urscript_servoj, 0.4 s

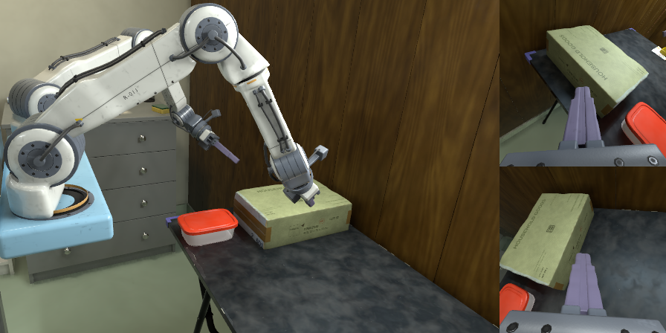R joints 13 47 104 102 34 66, 858 -184 192, 62 42 -66, 25 -91 -33, 0. L joints 24 60 90 86 57 58, 848 218 166, 54 -67 -51, -59 -73 33, 0. Torso joints 730. Camera 271 -882 616, 47 81 -35, 88 -48 7
servoj([0.2315, 0.8162, 1.8106, 1.7836, 0.5957, 1.1571]) # right
rq_move(255) # right
servoj([0.4217, 1.0437, 1.5784, 1.4993, 0.9886, 1.0093]) # left
rq_move(255) # left
set_torso([0.730])

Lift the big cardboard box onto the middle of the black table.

servoj([0.1666, 1.1357, 1.3819, 1.5252, 0.5665, 1.4926]) # right
servoj([0.2662, 1.2468, 1.1734, 1.3126, 0.7816, 1.5865]) # left
